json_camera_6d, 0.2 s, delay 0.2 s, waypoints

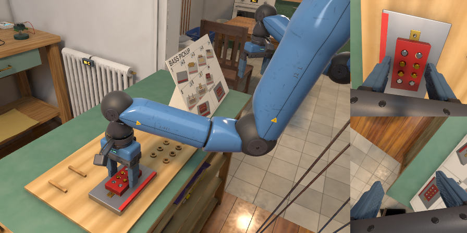R 311 -175 1060, -5 84 54, -95 12 -28, 94. L -144 165 729, -5 84 54, -86 -31 40, 62. Base. Camera 598, 5 -84 -54
{"right": {"position": [0.311, -0.175, 1.060], "rotation": [0.304, 0.529, -0.792, -0.951, 0.123, -0.283], "gripper": 0.094}, "left": {"position": [-0.144, 0.165, 0.729], "rotation": [-0.500, 0.449, -0.741, -0.865, -0.308, 0.397], "gripper": 0.062}, "base": [0.000, 0.000, 0.000]}

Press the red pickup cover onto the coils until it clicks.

{"right": {"position": [0.311, -0.175, 1.060], "rotation": [0.304, 0.529, -0.792, -0.951, 0.123, -0.283], "gripper": 0.094}, "left": {"position": [-0.142, 0.140, 0.712], "rotation": [-0.510, 0.438, -0.740, -0.858, -0.313, 0.406], "gripper": 0.062}, "base": [0.000, 0.000, 0.000]}
